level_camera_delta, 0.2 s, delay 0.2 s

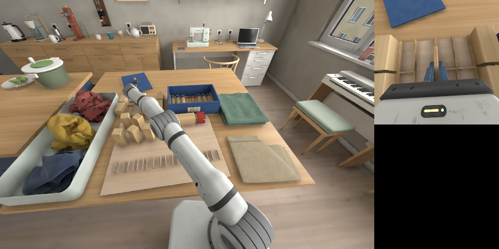R -324 576 789, -5 77 64, 99 -2 10, 10. Base. Head 3 46. Camera 1465, 0 72 70, 100 0 0

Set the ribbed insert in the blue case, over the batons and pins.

R521399500501500501490 B500500500 E500500
